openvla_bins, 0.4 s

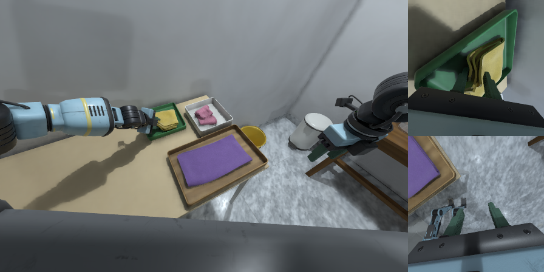R 355 59 406, 0 62 79, 99 -11 9, 55. L -249 -67 720, 15 2 99, 19 -98 -1, 34. Base. Head 3 52. Camera 557, 0 -62 -78

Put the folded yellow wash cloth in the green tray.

128 128 128 128 128 128 129 127 131 125 128 128 128 79 128 128 128 128 128
